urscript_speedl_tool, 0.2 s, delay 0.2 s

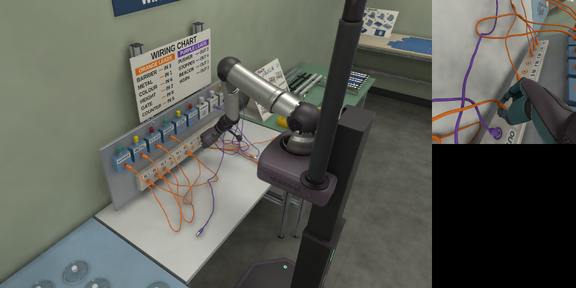R -55 975 1369, -30 76 58, -69 24 -68, 1, tips 14 36 124, 16 59 126, 7 45 63, -10 43 56, -22 42 51. Base. Camera 1055, 0 58 82, 100 0 0

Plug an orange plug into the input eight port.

speedl(in_tool([0.000, 0.000, 0.000, 0.00, 0.00, 0.00]), a=5)
rq_move(255)
set_thumb([0.000, 0.000, 0.000])
set_index([0.000, 0.000, 0.000])
set_middle([0.000, 0.000, 0.000])
set_ring([0.000, 0.000, 0.000])
set_little([0.000, 0.000, 0.000])
set_base([0.000, 0.000, 0.00])
